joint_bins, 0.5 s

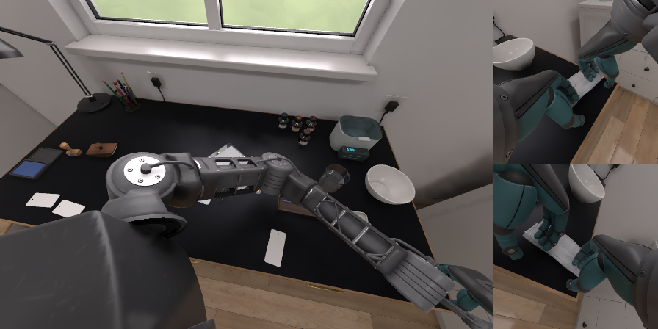R joints 84 30 -92 69 88 -56 -20, 672 -132 24, 1 -22 -97, 55 81 -18, 34, tips 15 22 124, 21 71 126, 4 71 125, -13 72 121. L joints 61 10 -70 88 29 -84 106, 588 -87 27, 7 -43 -90, -87 -46 16, 34, tips 15 -22 124, 21 -72 125, 4 -72 125, -13 -71 122. Torso joints 182. Base. Camera 181 67 583, 16 52 -84, 95 -30 0

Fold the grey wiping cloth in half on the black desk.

128 123 129 122 128 128 127 90 128 128 128 128 128 128 128 128 128 128 128 128 128 130 129 128 129 129 126 91 128 128 128 128 128 128 128 128 128 128 128 128 128 128 128 128
